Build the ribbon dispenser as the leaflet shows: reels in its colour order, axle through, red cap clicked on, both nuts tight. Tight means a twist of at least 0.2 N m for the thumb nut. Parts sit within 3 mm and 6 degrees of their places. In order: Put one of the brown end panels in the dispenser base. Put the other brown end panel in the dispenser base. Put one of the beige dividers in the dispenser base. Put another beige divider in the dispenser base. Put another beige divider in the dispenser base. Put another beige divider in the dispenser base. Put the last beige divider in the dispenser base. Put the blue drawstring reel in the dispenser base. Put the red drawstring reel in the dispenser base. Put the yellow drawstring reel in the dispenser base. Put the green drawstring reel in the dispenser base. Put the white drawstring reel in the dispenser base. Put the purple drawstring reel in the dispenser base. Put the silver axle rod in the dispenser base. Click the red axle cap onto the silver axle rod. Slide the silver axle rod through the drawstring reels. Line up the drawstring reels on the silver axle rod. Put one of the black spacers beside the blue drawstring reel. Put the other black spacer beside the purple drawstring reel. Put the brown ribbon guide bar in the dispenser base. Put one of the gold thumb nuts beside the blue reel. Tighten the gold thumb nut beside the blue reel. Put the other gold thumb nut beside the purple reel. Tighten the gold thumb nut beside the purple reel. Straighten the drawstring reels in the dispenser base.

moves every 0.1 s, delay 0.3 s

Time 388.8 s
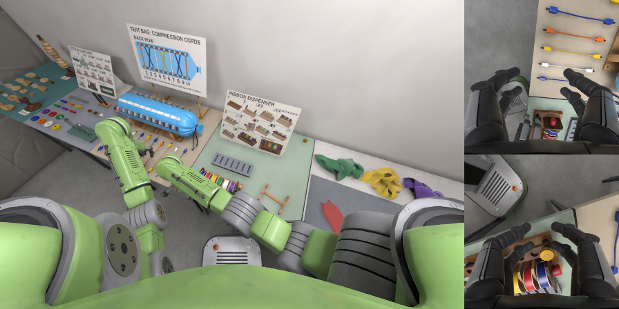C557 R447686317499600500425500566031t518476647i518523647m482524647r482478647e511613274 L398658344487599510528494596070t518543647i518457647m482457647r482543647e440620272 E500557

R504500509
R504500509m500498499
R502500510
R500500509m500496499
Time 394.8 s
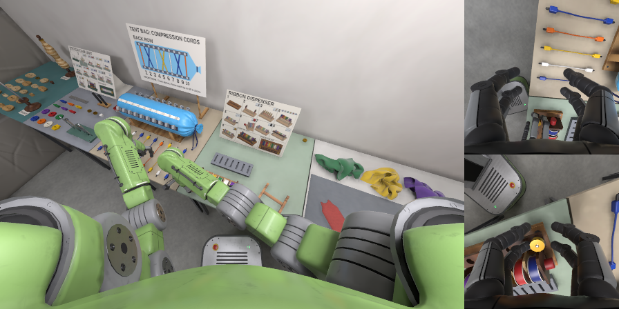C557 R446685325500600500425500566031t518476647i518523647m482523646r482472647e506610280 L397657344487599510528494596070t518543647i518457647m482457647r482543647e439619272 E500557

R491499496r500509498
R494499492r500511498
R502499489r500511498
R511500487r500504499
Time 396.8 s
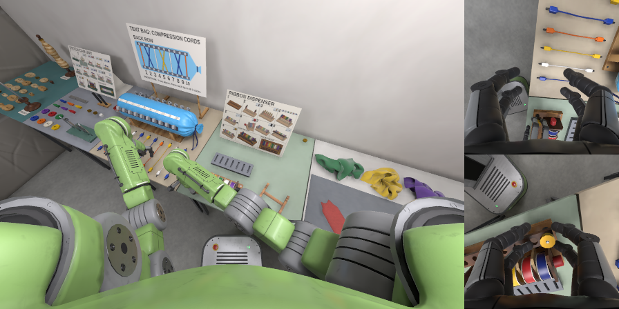C557 R452686325500600500425500566031t518476647i518523647m482526647r482476647e512612277 L398657344487599510528494596070t518543647i518457647m482457647r482543647e440619272 E500557

R488499505m500502501
R491499498m500503501
R495499493m500502500
R497499491
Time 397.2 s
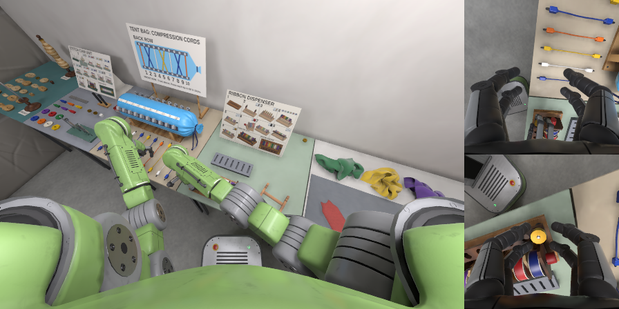C557 R449686329500600499425500566031t518476647i518523647m482522647r482476647e508609281 L398657344487599510528494596070t518543647i518457647m482457647r482543647e440619272 E500557

R497499490
R495499491
R494499493r500503499
R493500495r500504499
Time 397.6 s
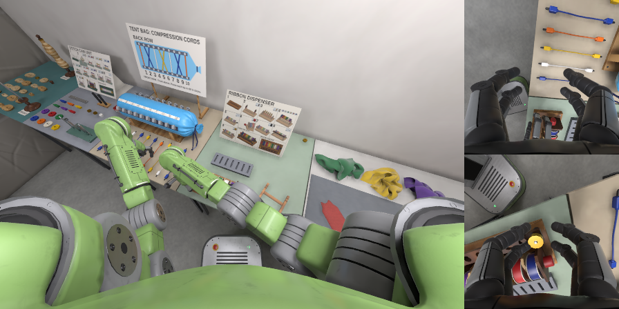C557 R447686327500600500425500566031t518476647i518523647m482524647r482474647e507609280 L398657344487599510528494596070t518543647i518457647m482457647r482543647e439619272 E500557

R492500497r500505499
R491500498r500507499
Rr500509499
R498500499r500511499
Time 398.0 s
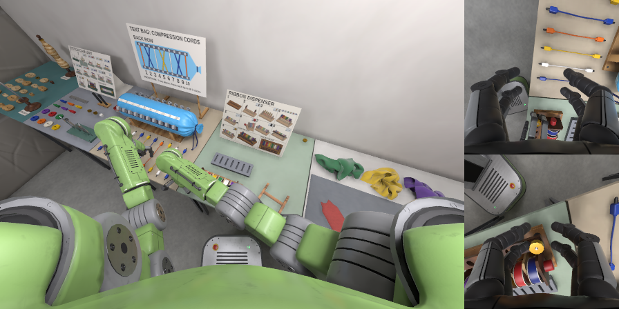C557 R444686325501600500425501566031t518476647i518523647m482524647r482471647e505609280 L398657344487599510528494596070t518543647i518457647m482457647r482543647e440619272 E500557

Rr500512498
Rr500513498
hold
R498500498r500514497
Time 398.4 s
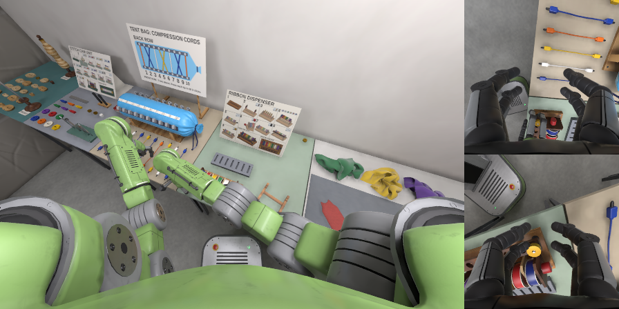C557 R443686324501600500425501566031t518476647i518523647m482524647r482471647e504608280 L398657344487599510528494596070t518543647i518457647m482457647r482543647e440619273 E500557

R495500495r500514497
R499500491r500514497
R507499489
R514499487r500501500
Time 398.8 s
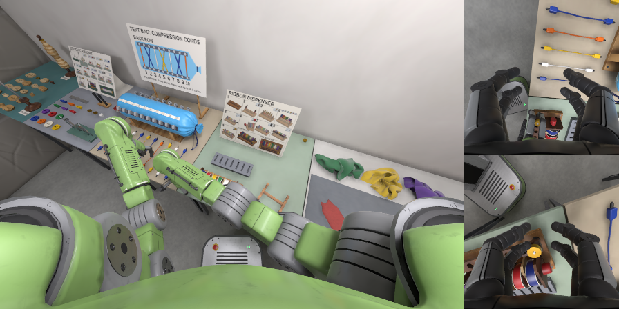C557 R442686324500600500425501566031t518476647i518523647m482524647r482475647e504608280 L398657344487599510528494596070t518543647i518457647m482457647r482543647e439619273 E500557

R516498486r500493502e516511488
R514499491r500491502
R510500499
R505500506
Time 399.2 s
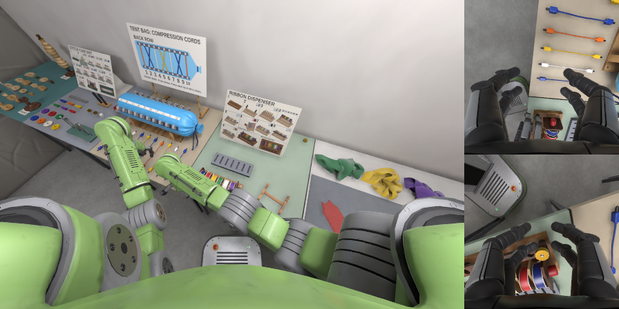C557 R446686319500600500425500566031t518476647i518523647m482524647r482485645e508610276 L398657344488599510528494596070t518543647i518457647m482457647r482543647e440619272 E500557

R503500509r500498500
R503500509
R505500508m500498500
R506499507
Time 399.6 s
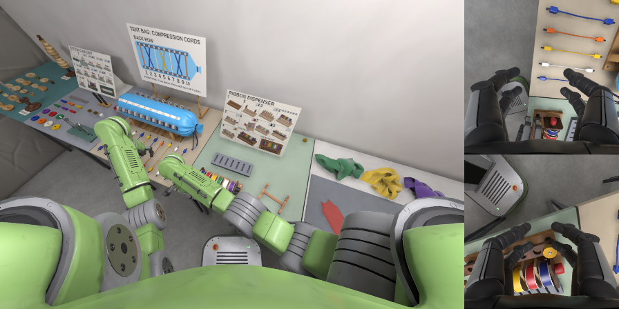C557 R448685320499600500425500566031t518476647i518523647m482526647r482477646e511612275 L398657344488599510528494596070t518543647i518457647m482457647r482543647e440619273 E500557

R507499506m500497499
R508500504m500496499
R509501503m500495499
R509501504m500494499
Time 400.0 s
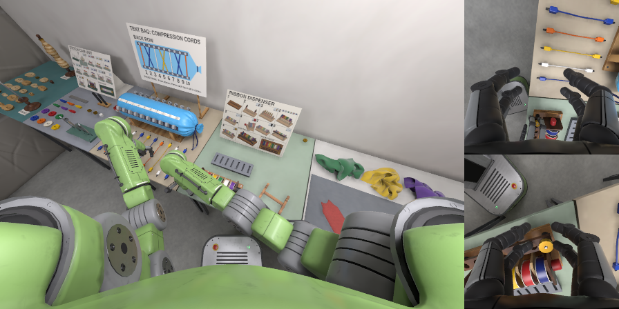C557 R450685323499600500425500566031t518476647i518523647m482527647r482476646e511612276 L398657344487599510528494596070t518543647i518457647m482457647r482543647e440619272 E500557

R508500507m500493498
R502500510
R492500512m500497499
R488500508m500502501
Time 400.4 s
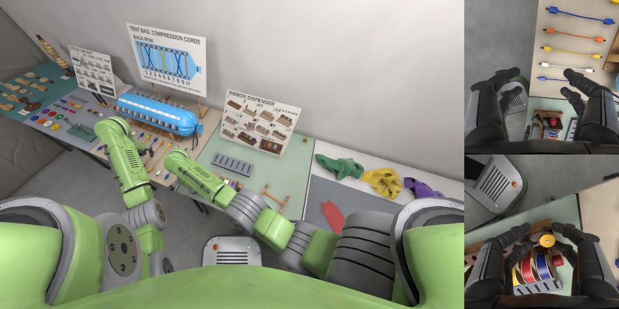C557 R452685325500600500425500566031t518476647i518523647m482526647r482476646e513612277 L398657344488599510528494596070t518543647i518457647m482457647r482543647e440619272 E500557

R490500500
R494500494
R497500492
R497500491m500501500
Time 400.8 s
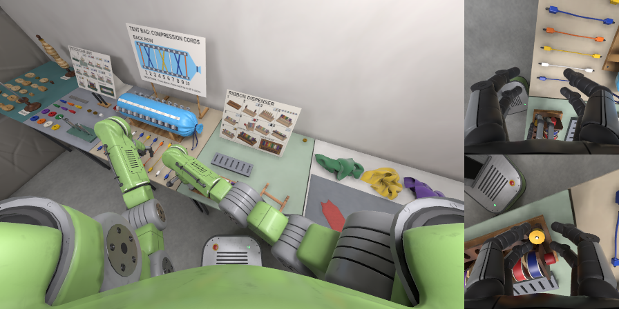C557 R449686328500600499425500566031t518476647i518523647m482523646r482476646e508610281 L398657344487599510528494596070t518543647i518457647m482457647r482543647e440619272 E500557

R496499491
R494499493
R493499495
R492499496r500504500
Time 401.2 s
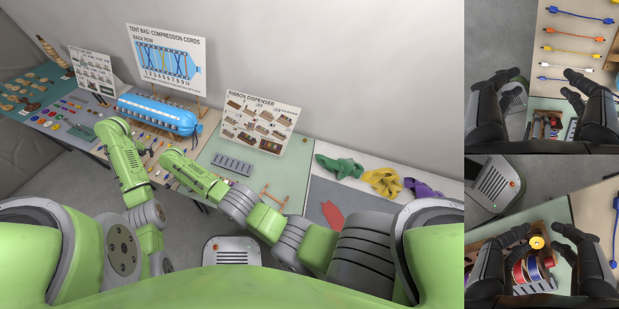C557 R447686326500600500425500566031t518476647i518523647m482523647r482475646e507610280 L398657344487599510528494596070t518543647i518457647m482457647r482543647e439619272 E500557

R491499496r500506500
R490499495r500508500
R491500493r500510499
R499500490r500510498
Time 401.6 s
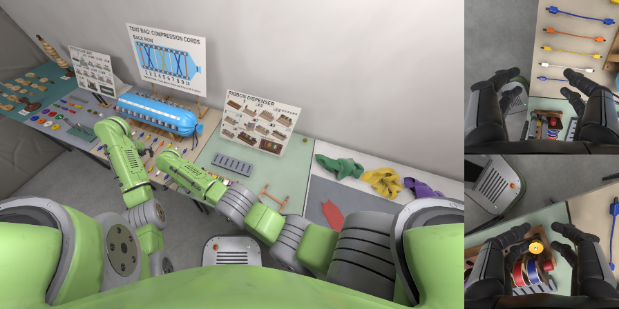C557 R444685324501600500425501566031t518476647i518523647m482524647r482470648e505609280 L397657344487599510528494596070t518543647i518457647m482457647r482543647e439619272 E500557

R508500488
R514499487r500500499
R517499487r500497500
R514499492r500496501
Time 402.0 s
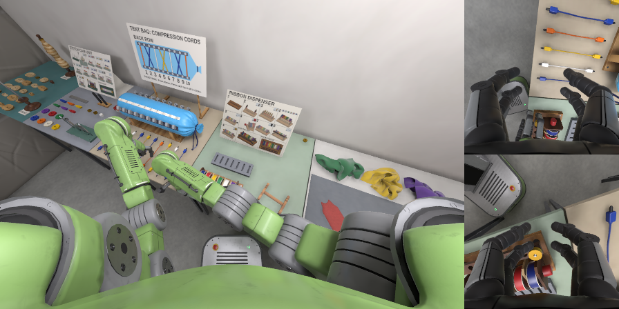C557 R444686321500600500425500566031t518476647i518523647m482524647r482480646e507610277 L398657344488599510528494596070t518543647i518457647m482457647r482543647e440619272 E500557

R510499500
R505499506
R504500508r500499500
R504500508
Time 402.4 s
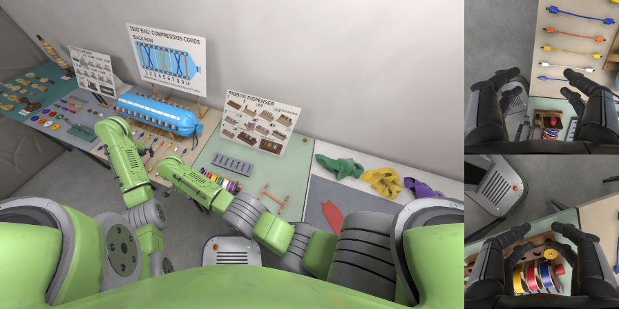C557 R448685318499600500425500566031t518476647i518523647m482525647r482477647e511612274 L398657344487599510529494596070t518543647i518457647m482457647r482543647e439619273 E500557

R505500508m500497499
R506500507m500496499
R507499506
R508500505m500494499
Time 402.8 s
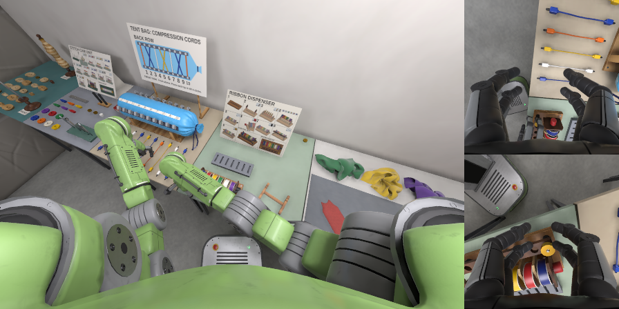C557 R449685321499600500425500566031t518476647i518523647m482527647r482476647e512612276 L398657344488599510528494596070t518543647i518457647m482457647r482543647e440619272 E500557

R509500504m500493499
R508500505m500493499
R507499507m500492499
R501499509m500493498
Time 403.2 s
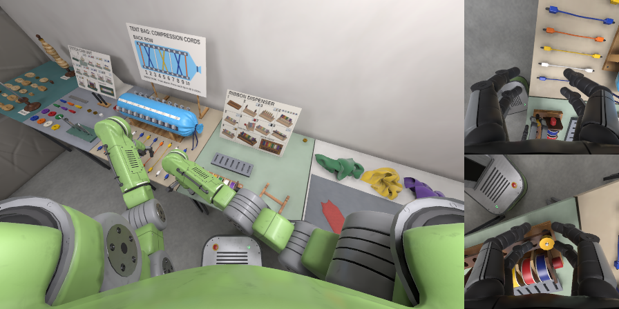C557 R451685323500600500425500566031t518476647i518523647m482527647r482476647e512612276 L398657344487599510528494596070t518543647i518457647m482457647r482543647e440619272 E500557

R492499511m500498499
R488499508m500503500
R489499500m500504501
R493500494
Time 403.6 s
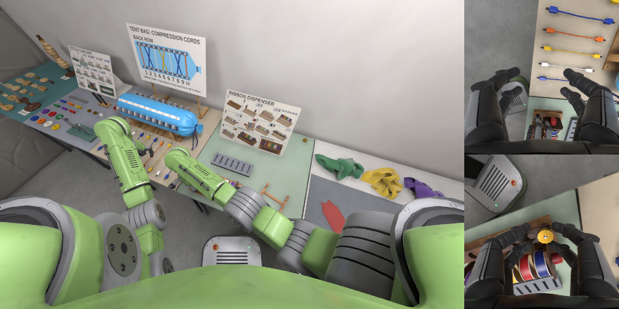C557 R451685328500600499425500566031t518476647i518523647m482520646r482476647e510610280 L398657344487599510528494596070t518543647i518457647m482457647r482543647e440619272 E500557

R497499492
R498499491
R496499492r500502500
R494499494r500503500
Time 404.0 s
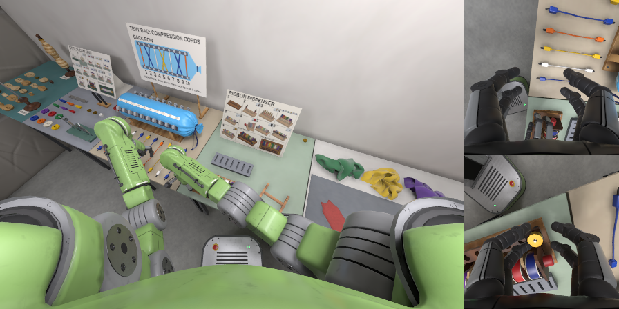C557 R448685327500600500425500566031t518476647i518523647m482523646r482474647e508609280 L398657344487599510528494596070t518543647i518457647m482457647r482543647e440619272 E500557

R493499495r500504499
R492499496
R491499498r500506499
R491499497r500508498
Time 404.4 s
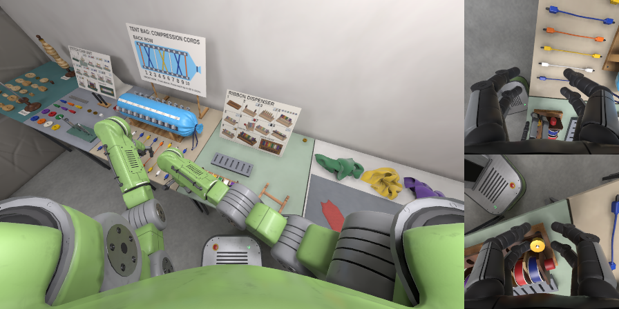C557 R445685325500600500425500566031t518476647i518523647m482523646r482472647e506609279 L397657344487599510528494596070t518543647i518457647m482457647r482543647e439619272 E500557

R492499494r500510498
R498499491r500511498
R508499488
R515499486r500499500
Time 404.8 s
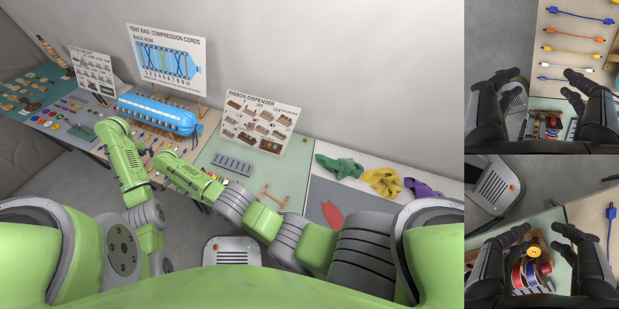C557 R442685323500600500425500566031t518476647i518523647m482523646r482475647e504608280 L398657344487599510528494596070t518543647i518457647m482457647r482543647e440619272 E500557

R516499486r500496501
R514500492
R510500500
R506500506
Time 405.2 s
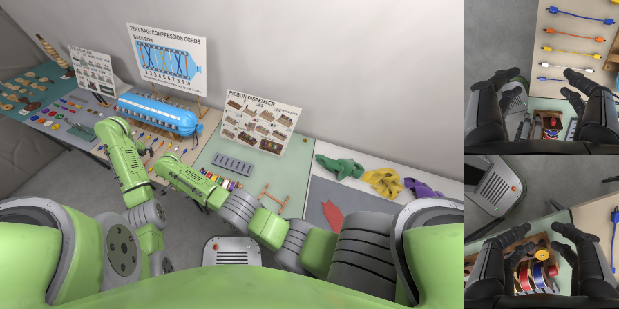C557 R446685318500600500425500566031t518476647i518523647m482523647r482479646e510611275 L398657344488599510528494596070t518543647i518457647m482457647r482543647e440619272 E500557

R503500507
R504500508
R506500509
R507500509m500501500
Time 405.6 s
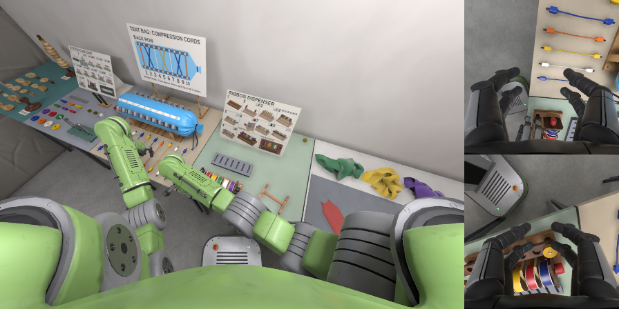C557 R448685319499600500425500566031t518476647i518523647m482523646r482477647e511611275 L398657344488599510528494596070t518543647i518457647m482457647r482543647e440619273 E500557

R508500509
R509501506
R509500503m500496499
R508500503m500495499
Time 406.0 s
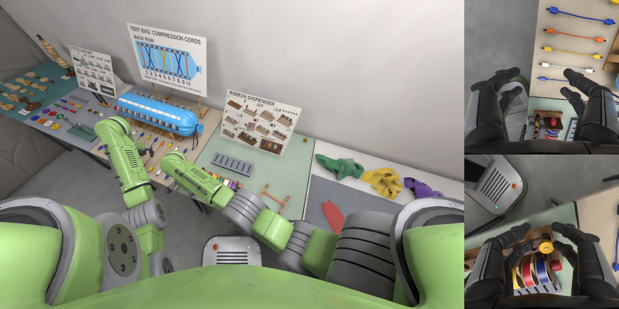C557 R450685323500600500425500566031t518476647i518523647m482527647r482477647e511611277 L398657344487599510528494596070t518543647i518457647m482457647r482543647e440619272 E500557

R506499506m500494499
R500499509r500499500
R491499512m500498500
R490499510m500501500
